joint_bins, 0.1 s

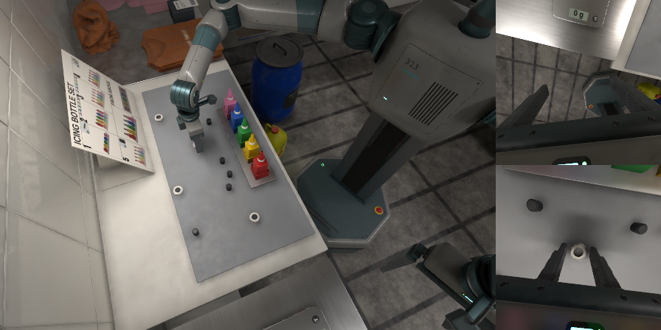R joints 73 67 -86 98 -98 79 -128, 562 -479 24, 0 0 -100, 36 93 0, 48. L joints 89 46 -63 110 -82 115 -114, 550 262 297, 0 0 -100, 0 -100 0, 128. Torso joints 711. Base. Camera 826 55 876, -35 -35 -87, -73 69 2

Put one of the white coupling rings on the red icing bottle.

128 128 128 128 128 128 128 40 128 128 128 128 128 128 128 255 128 128 128 128
